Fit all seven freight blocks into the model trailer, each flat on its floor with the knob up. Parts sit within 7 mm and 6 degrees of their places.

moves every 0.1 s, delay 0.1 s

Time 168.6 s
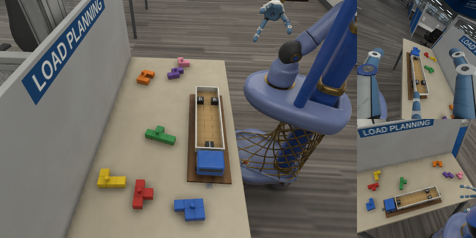C546 R595607482465530411407500536142t500418647i571541647m429541647e695584514

hold
R500497500
R500491500e500491500
R500483500e500482500
R500478500e500478500
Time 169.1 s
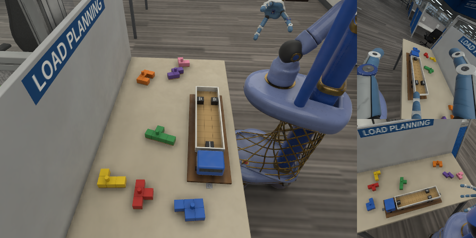C546 R595604482465530411407500536142t500418647i571541647m429541647e695582514

R500474500e500479500
R500475500e500480500
R500479500e500480500
R500481500e500480500
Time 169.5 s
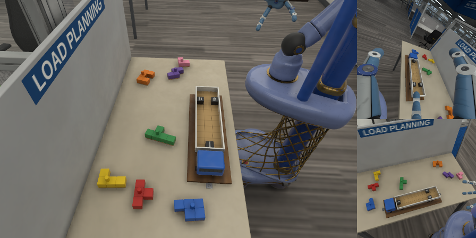C546 R596593482465530411407500536142t500418647i571541647m429541647e695573514

R500480500e500479500
R500484500e499479501
R499492501e499485501
hold
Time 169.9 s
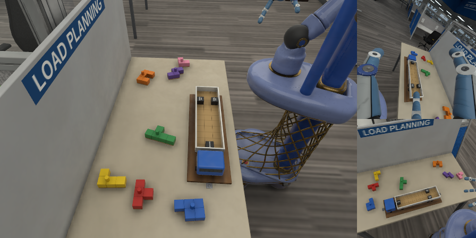C546 R595586482465530411407500536142t500418647i571541647m429541647e695564514

hold
hold
hold
hold
B502500505
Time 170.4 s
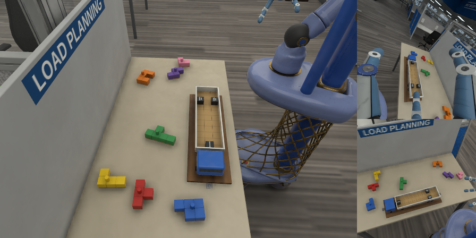C546 R595586483465530411407500536142t500418647i571541647m429541647e694562514

B508500518
B514500534
B519501547
B524501558
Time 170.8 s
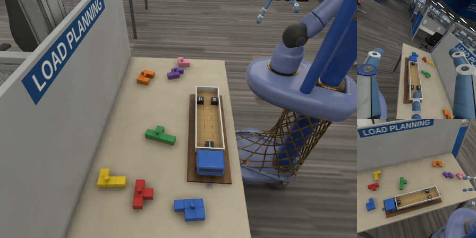C546 R593586481470530409405500531142t500418647i571541647m429541647e690562518

R500500499 B527501566
B528501567
B528501566
B525501561
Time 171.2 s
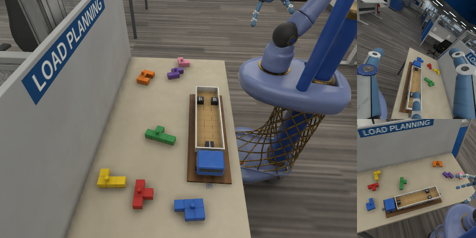C546 R587586474488530405401500513142t500418647i571541647m429541647e675562529

B521501551
B516501538
B509500522
hold
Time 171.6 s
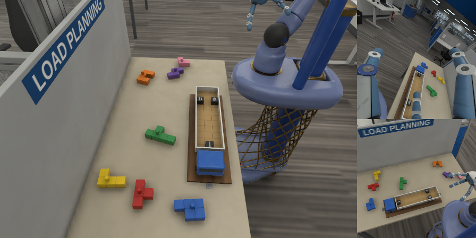C546 R582586468503530405400500497142t500418647i571541647m429541647e662562535

hold
hold
hold
hold
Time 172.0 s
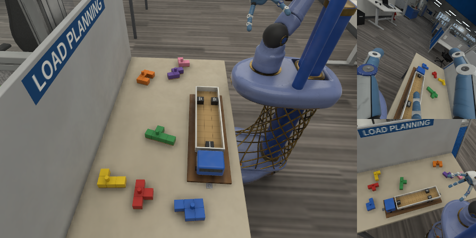C546 R582586467504530405400500495142t500418647i571541647m429541647e660562536

hold
hold
R494503498505499502500t500502500i499499500m501499500
R488508496510499504500t500507500i494497500m506497500
R482512493514498505500t500512500i490494500m510494500
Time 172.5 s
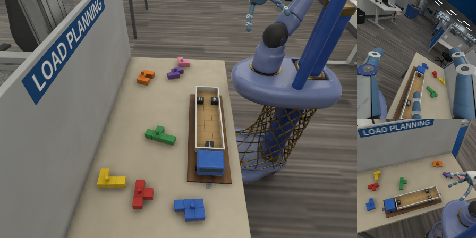C546 R582586467504533406400499495142t500419647i571541647m429541647e659561536

R479514491517497506500t500511500i490495500m510495500
R476516490518496506500t500509500i491495500m509495500
R474517489518495507500t500506500i491495500m509495500
R473519487518495507500t500505500i491495500m509495500
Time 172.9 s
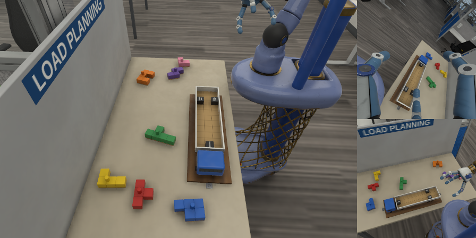C546 R573593464505555417401493489121t500432647i559534647m441534647e649553530

R472521485518494507500t500505500i491495500m509495500
R470523483517492507500t500506500i491495500m509495500
R468526481517491507500t500507500i491494500m509494500
R467530478516491507500t500508500i491494500m509494500
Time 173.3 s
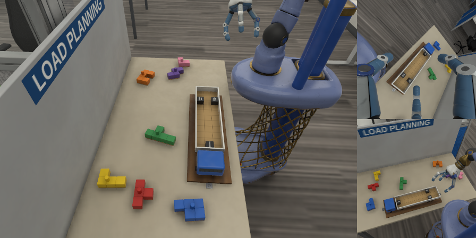C546 R560603458507576435404488475100t500438647i549528647m451528647e633545521

R467533476514491508500t500508500i490494500m510494500
R467535476513491508500t500508500i490494500m510494500
R467536476511492507500t500508500i489494500m511494500
R467537477509493508500t500508500i489494500m511494500
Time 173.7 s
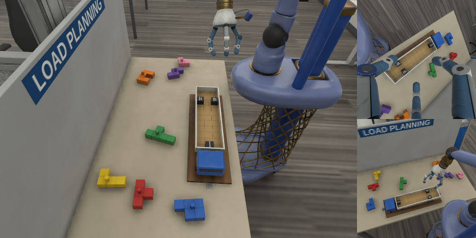C546 R545618449507589455411486458077t500448647i538522647m462522647e613541507

R468538478509494509500t500511500i489494500m511494500
R468537479508494509500t500512500i489494500m511494500
R466536479507495509500t500513499i495497499m506497499
R464536480505496510500t500513499i494497499m506497499
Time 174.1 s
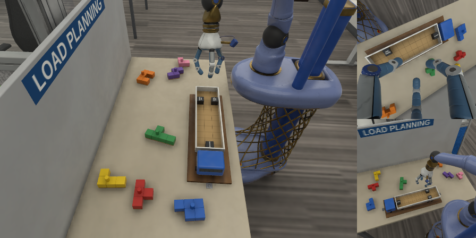C546 R530635439502595469418484446050t500460647i525515647m475515647e597544492

R464535481504496511500t500513500
R463534482504497511500t500504498i491495497m508495497
R462533481503497511500t500501500i499499500m501499500
R461532481502497512500t500501500
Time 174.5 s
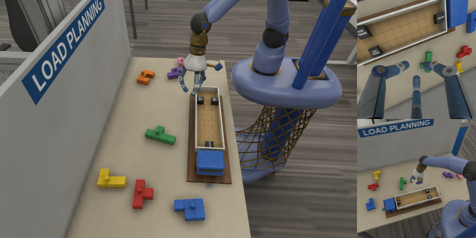C546 R514650431490597476424477438031t500474646i519511646m481511646e583551480

R461531482501497513500t500510498i492495497m508495497e480522474
R461530481500496513500t500500501i502501501m498501501
R462529481500496512500t500501500i499499500m501499500
R467525484499497511500t500498501i505503502m495503502
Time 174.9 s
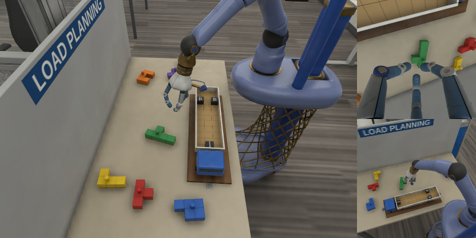C546 R497665422476595478433467433020t500479645i515508644m485508644e572562468

R473520487498497510500i503502501m497502501
R481514490499498507500
R487509494499499505500
R493504497
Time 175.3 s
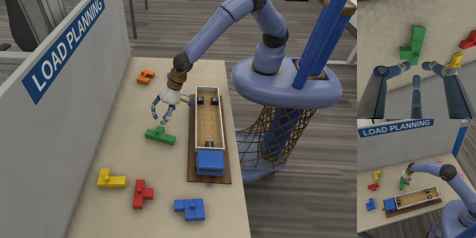C546 R484674416466591476441459430029t500477646i519511646m481511646e565571463

hold
hold
hold
hold
R496504496504499494500
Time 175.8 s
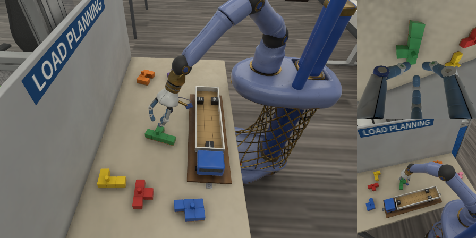C546 R482675415463590475442457430029t500477646i519511646m480511646e564572462

R493509492508499487500
R492514491512500483500
R493515493514500481500
R495517496512499483500
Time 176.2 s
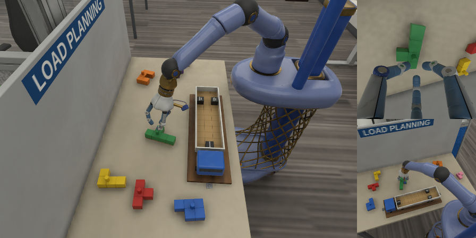C546 R480679413479597485437475426029t500477646i519511646m480511646e558584457

R498518498509499486500t500501500i498499500m502499500
R500517500505500492500t500504500i496498500m504498500
R500515500
R500508500500500500500t500504500i496498500m504498500
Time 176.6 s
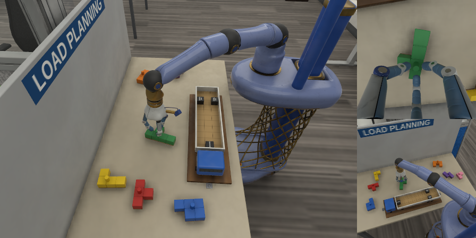C546 R480687412499600500435499424027t500478646i518511646m482511647e548609455

Rt500504500i496497500m504497500
R500500500t500504501i496497500m504497500
Rt500504501i496497500m504497500
Rt500504500i496498500m504498500
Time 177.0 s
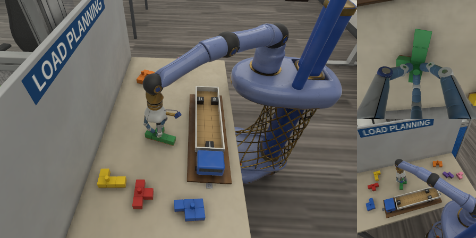C546 R480689412500600500435500424016t500483646i514508647m486508647e548610454

Rt500501500i499500500m501500500
Rt500506496i492495495m508496495
Rt500512493i484491490m515491490
Rt500516491i480488486m520488486
hold
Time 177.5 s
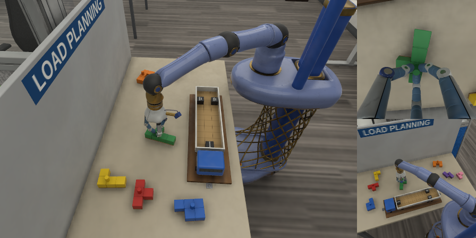C546 R480689412500600500435500424010t500486646i511506646m489506646e548610454

R500498500m519489488
R500496500i481490488
R500492501
R500488501
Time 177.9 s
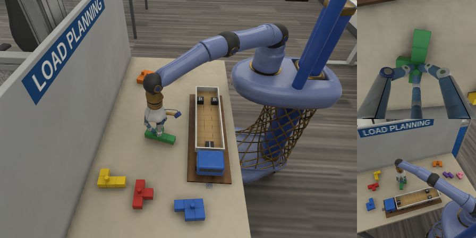C546 R480688412499600500435500424010t500486646i511506646m489506646e548610454

R500485500
R500482500
R501484500
R501488501
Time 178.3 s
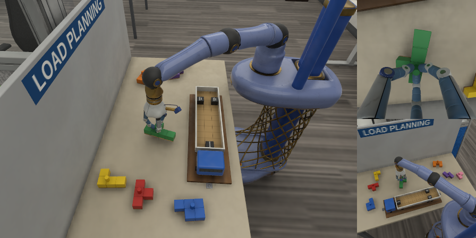C546 R479681412499600500435499424010t500486646i511506646m489506646e548607455

R500493500
R500497500
hold
hold
R504484500500509499500
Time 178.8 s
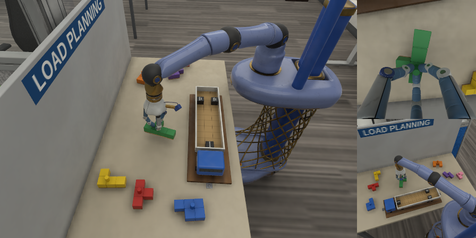C546 R480679412500600500435500424010t500486646i511506646m489506646e549606455

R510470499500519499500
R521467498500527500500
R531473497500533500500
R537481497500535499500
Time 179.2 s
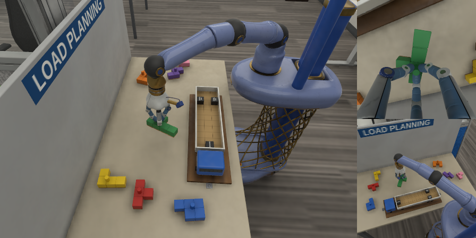C546 R484669412500600500418500443010t500486646i511506646m489506646e553596454

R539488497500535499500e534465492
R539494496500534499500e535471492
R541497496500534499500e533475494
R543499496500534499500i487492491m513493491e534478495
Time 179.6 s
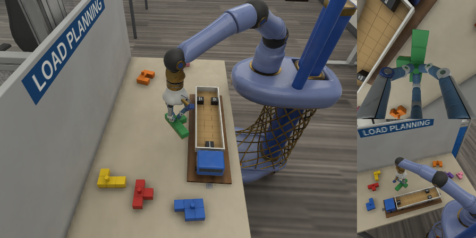C546 R501663410500600499400500493000t500492643i505504643m494503643e568579451

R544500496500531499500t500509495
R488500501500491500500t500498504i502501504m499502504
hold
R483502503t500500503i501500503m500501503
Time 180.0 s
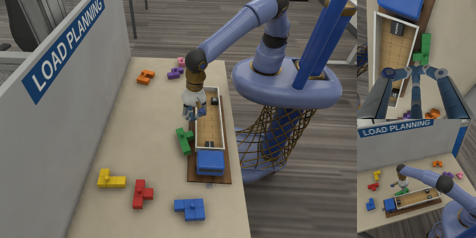C546 R512663408499600499402499519000t500492644i506503644m494502644e576573450

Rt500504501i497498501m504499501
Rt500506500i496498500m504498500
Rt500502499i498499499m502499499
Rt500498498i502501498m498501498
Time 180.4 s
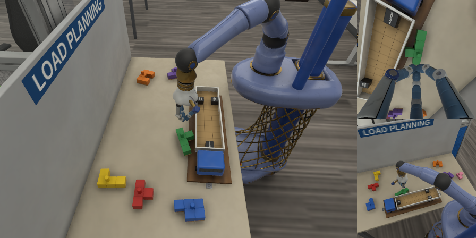C546 R508663409500600499401500512000t500492648i507504648m493504648e573575451

Rt500492499i506504499m493504499
Rt500490499i509505499m491505499
Rt500492500
hold
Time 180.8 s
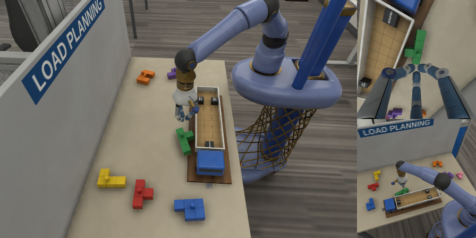C546 R508663409500600499401500512011t500486647i511507647m489507647e573575451

hold
hold
R499502500500498499500t500496500i503502500m496502500
R496507500500493496500t500495500i504502500
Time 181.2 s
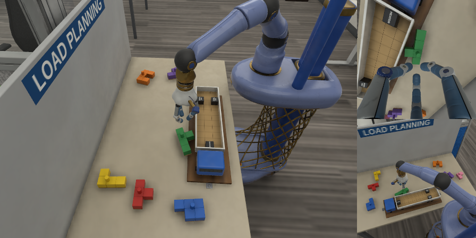C546 R508663409500600499401500512021t500482646i516509646m484509646e573575451

R493513499500488493500m496502500
R491516499500484490500
R492516499499483490500
R493514499498486492500
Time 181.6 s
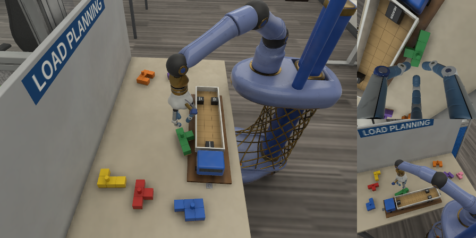C546 R505668409510600500401510495029t500477647i520511646m480511646e565583451

R495510499498490494500
hold
R499501500
hold
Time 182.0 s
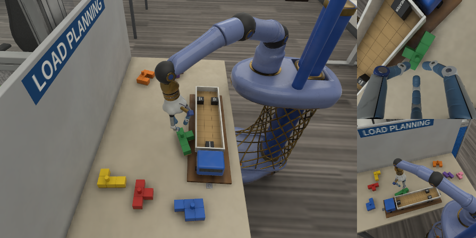C546 R503673408519598500404519479030t500477647i520511646m480511646e558592452

hold
R501512500
R503523499
R504527499
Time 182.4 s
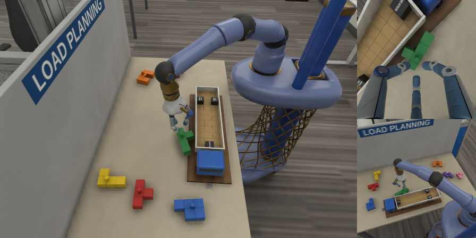C546 R503675408519598500404518480030t500477647i520511646m480511646e558592451

R504525499499501501500t500503500i498499500m502499500
R504520500t500505500i496498500m504498500
R503515500
R502508500t500505500i496498500m504498500
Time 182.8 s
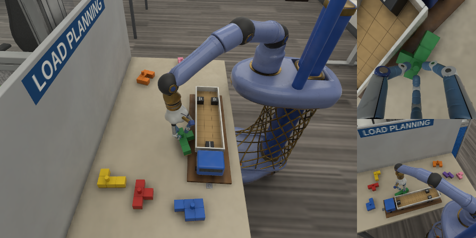C546 R505685408518598499404518480026t500479647i519510646m481511646e558595450

Rt500505500i496498500m504498500
Rt500505500i496498500m504498500
Rt500505500i496498500m504498500
Rt500505500i496498500m504498500
